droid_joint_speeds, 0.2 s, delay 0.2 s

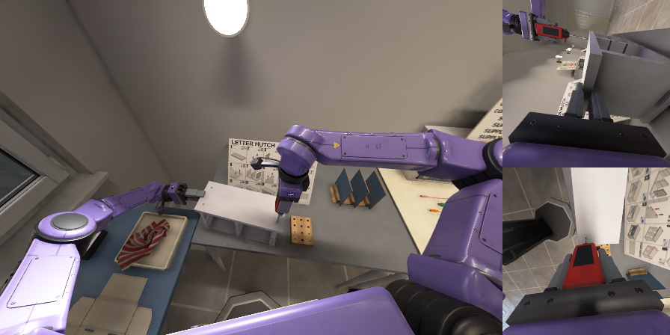R joints 117 56 76 131 75 103 -33, 368 -152 324, 0 3 -100, 96 -29 -1, 46. L joints 78 28 49 50 60 -107 -8, 532 118 171, -24 -97 -2, 1 2 -100, 16. Torso joints 847. Base. Head -10 48. Camera 130 -14 761, 66 -12 -75, -17 -98 0

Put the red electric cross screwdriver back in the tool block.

[0.01, 0.00, 0.01, 0.00, 0.01, 0.01, -0.01, 0.62, 0.00, 0.00, 0.00, 0.00, 0.00, 0.00, 0.00, 1.00, 0.000, 0.000, 0.000, 0.00, 0.00, 0.00]
